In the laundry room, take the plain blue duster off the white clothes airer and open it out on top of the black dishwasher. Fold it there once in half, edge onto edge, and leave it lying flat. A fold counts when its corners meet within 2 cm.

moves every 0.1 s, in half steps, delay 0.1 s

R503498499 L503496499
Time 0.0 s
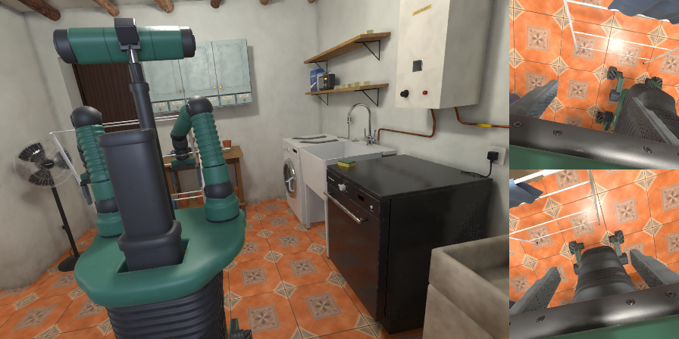C516 R406600547500600500600500510110e449503488 L306601528500600500600500510110e352501473

hold
hold
Re508500507
hold
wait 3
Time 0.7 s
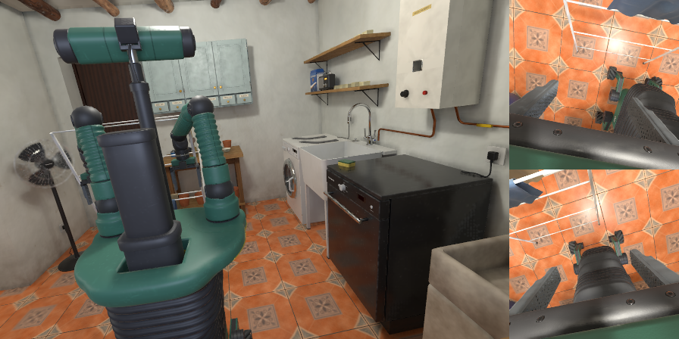C516 R406600547500600500600500510110e450503489 L306601528500600500600500510110e352501473

B496505501
B488515504
B479526507
L489500490 B472535510
R486494491 B469540511
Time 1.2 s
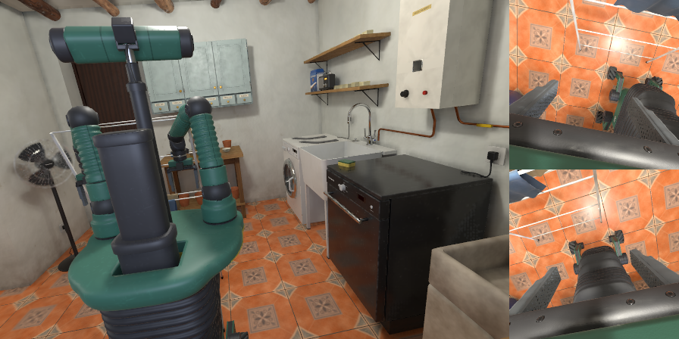C516 R398600540499600499599501511110e439503480 L299600519499600499599501511110e342501462

B469540511
B472535510
B479525507
B489513504
hold
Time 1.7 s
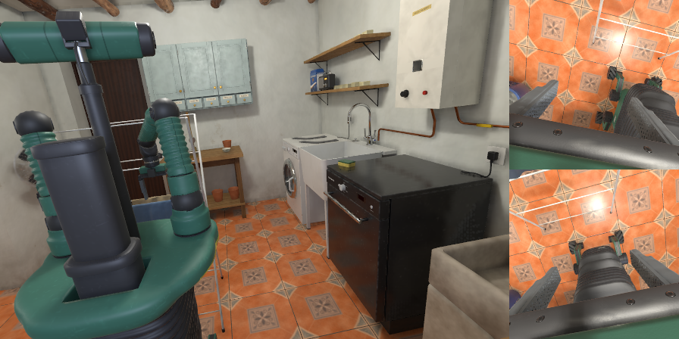C516 R375599522501600500599499515110e424503467 L276601497501600500599499515110e327501445

hold
hold
hold
hold
hold
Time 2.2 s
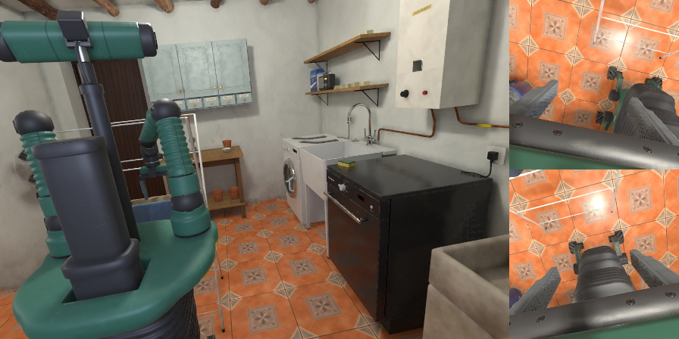C516 R377600522500600500599500515110e424503467 L278601498500600500599500515110e327501446

hold
hold
hold
hold
hold
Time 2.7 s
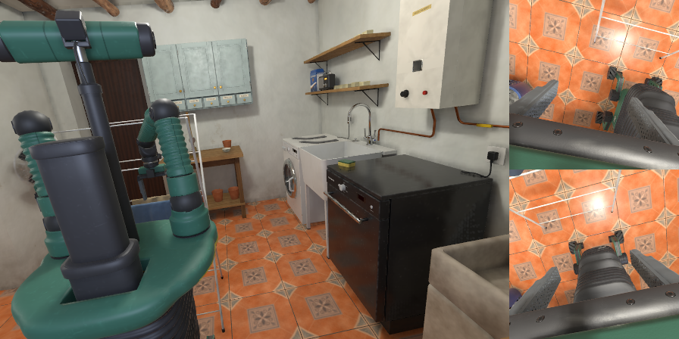C516 R376600522500600500599500515110e424503467 L278601498500600500599500515110e327501446

hold
Le506500507
hold
hold
Le505500509
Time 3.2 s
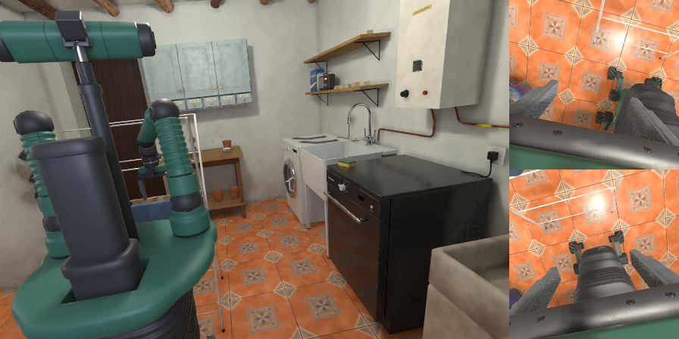C516 R376600522500600500599500515110e424503467 L278601498500600500599500515110e328501446

hold
Le509502510
hold
Re508502508
hold
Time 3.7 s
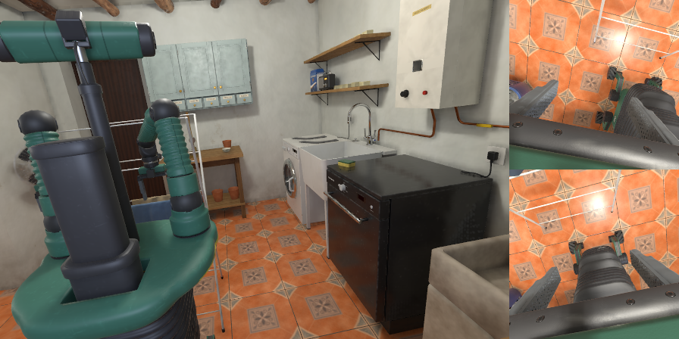C516 R376600522500600500599500515110e424503467 L278601498500600500599500515110e329502448

Re513502514
Re516502518
Re518502519
Re518504519
Re520506519
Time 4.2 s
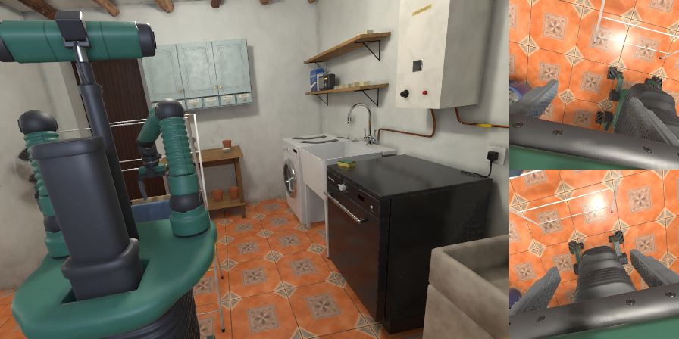C516 R376600522500600500599500515110e429503471 L278601498500600500599500515110e329501448

Re521506522
R501498498500498500500e522506525
R503502499500490500500e516506520 L504502500500506500500
R503508499502480501500e508504512 L507506503501512503500
R500514500503466499500 L510512507501520503500
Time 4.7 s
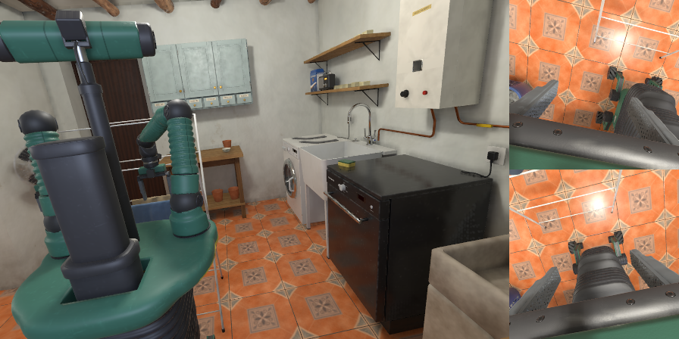C516 R376600522500600500598500520110e433505476 L278602498500600500599500512110e329501448

R500520500504452500500 L516518509501528503500
R502524501504444500500 L517522511503532503500
R502524501505442498500 L519522512502534505500
R500524500505442498500 L519522512502536505500
R501524498505440498500 L519522512503536503500
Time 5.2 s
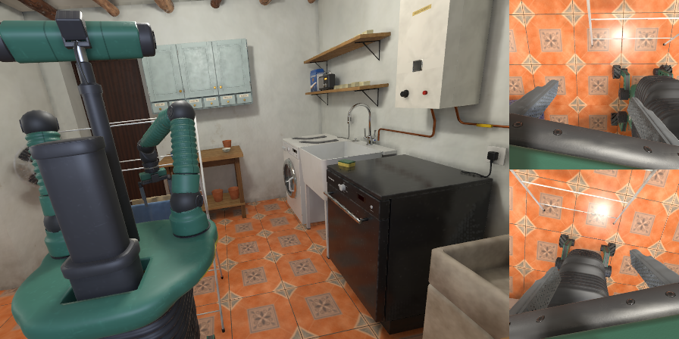C516 R376607523501600504578497562110e434506480 L282608501497600502599503484110e330502449

R502524501504440500500e514512523 L519524512503534503500
R502524501504442500500e517512527 L518522514503534503500
R500524500504442500500e513514525 L518522514503536503500
R500526500505442498500e512514523 L519522512502534505500
R500526500505442498500e513514525 L519524512502534505500
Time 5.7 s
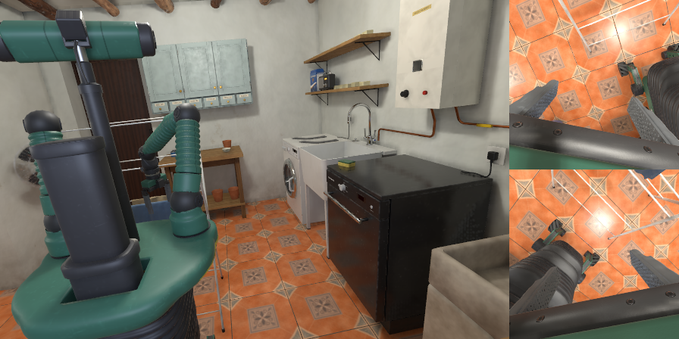C516 R376614523499600508533493594110e438510486 L286615505495600505588507453110e330502452

R500524500505440498500e515514526 L518522514503536503500
R500524500504440500500 L519524512503534503500
R500524500504442500500 L519524512503534503500
R500524500504442500500 L519522512503534503500
R500526500507442499500 L518522514505534504500
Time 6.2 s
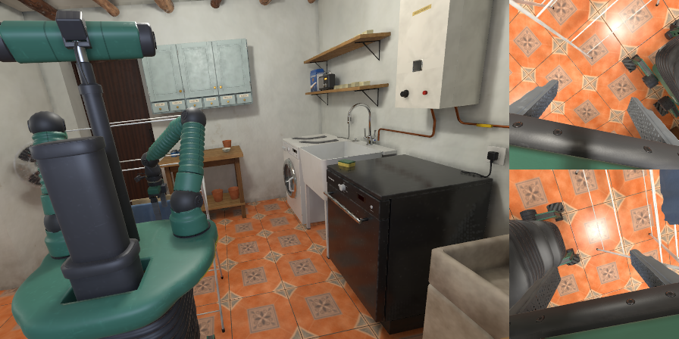C516 R375622524495599510478489597110e442514493 L291622509493599509568511428110e330503456

R496526505511446500500 L520524519507534505500
R494530515514454504500 L526528526512532507500
R488534534523470512500e501508509 L533534546525530513500
R483536545531486520500e490500502 L539536558533526514500
R484528543529496519500e478494495 L535528552531518513500
